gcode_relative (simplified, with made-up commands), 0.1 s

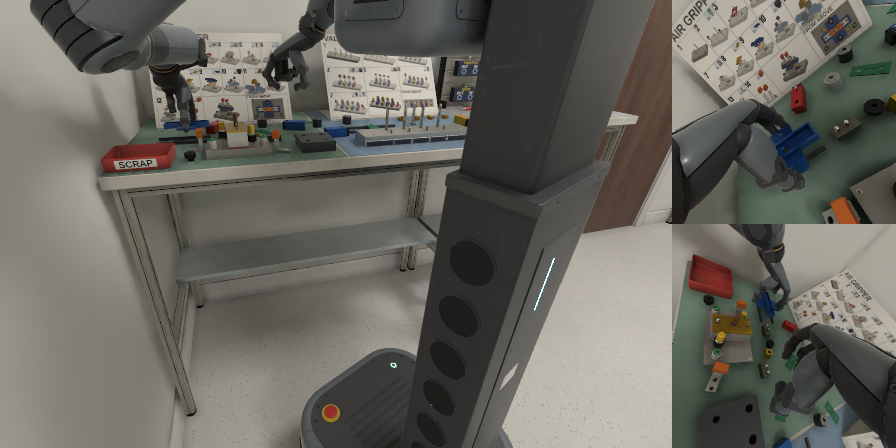R 511 -29 987, 1 1 -100, 89 46 1, 21, tips 17 21 108, 26 72 109, 6 44 75, -13 40 67. L 684 181 903, -2 0 -100, -92 38 2, 76, tips 17 -2 124, 28 -95 125, 6 -95 124, -14 -43 56. Base. Camera -278 454 1104, 68 -55 -48, -63 -78 1

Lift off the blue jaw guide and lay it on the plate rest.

T1 G91 G1 X0.0 Y0.0 Z0.0 A0.0 B0.0 C0.0 S20.4
T2 G91 G1 X2.9 Y1.2 Z-8.4 A0.0 B0.0 C0.0 S61.3
